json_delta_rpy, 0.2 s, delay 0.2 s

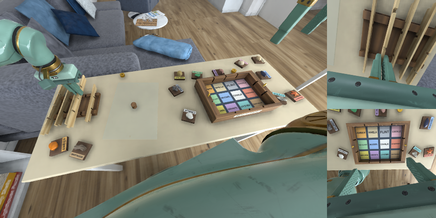R 335 -461 1085, 0 0 -100, 0 -100 0, 110. L 601 188 863, 1 0 -100, 26 97 0, 4. Base. Camera 185 -27 1228, 46 -20 -86, -40 -92 0

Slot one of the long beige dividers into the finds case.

{"left": {"position": {"x": -0.4, "y": 0.3, "z": 7.4}, "grip": 0.00}}
